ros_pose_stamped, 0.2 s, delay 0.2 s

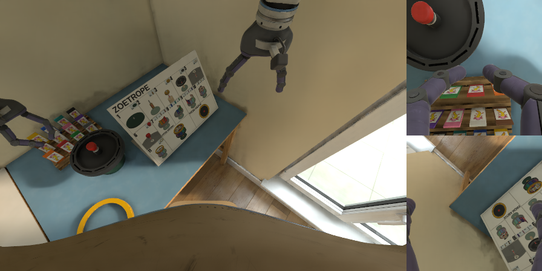R 392 -118 1104, 0 0 -100, 0 100 0, 126, tips 0 -74 146, 0 74 147. L 338 519 932, -19 -28 -94, -77 64 -3, 18, tips 0 18 146, 0 -17 147. Base. Camera 87 2 1390, 50 0 -86, 0 -100 0
right_pose: {position: {x: 0.3919, y: -0.1179, z: 1.1037}, orientation: {x: 0.000, y: -1.000, z: 0.001, w: 0.001}}
right_gripper: {position: 0.1261}
right_thumb: {thumb_x: 0.0000, thumb_y: -0.0744, thumb_z: 0.1461}
right_index: {index_x: 0.0000, index_y: 0.0737, index_z: 0.1467}
left_pose: {position: {x: 0.3380, y: 0.5186, z: 0.9321}, orientation: {x: 0.417, y: -0.893, z: 0.087, w: 0.147}}
left_gripper: {position: 0.0178}
left_thumb: {thumb_x: 0.0000, thumb_y: 0.0176, thumb_z: 0.1461}
left_index: {index_x: 0.0000, index_y: -0.0168, index_z: 0.1467}
base: {forward: 0.0000, left: 0.0000, turn_left: 0.000}

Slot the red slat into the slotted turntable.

right_pose: {position: {x: 0.3915, y: -0.1178, z: 1.1037}, orientation: {x: 0.000, y: -1.000, z: 0.002, w: 0.001}}
right_index: {index_x: 0.0000, index_y: 0.0736, index_z: 0.1468}
left_pose: {position: {x: 0.3566, y: 0.5454, z: 0.9358}, orientation: {x: 0.751, y: -0.624, z: 0.178, w: 0.121}}
left_gripper: {position: 0.0180}
left_thumb: {thumb_x: 0.0000, thumb_y: 0.0182, thumb_z: 0.1455}
left_index: {index_x: 0.0000, index_y: -0.0171, index_z: 0.1468}
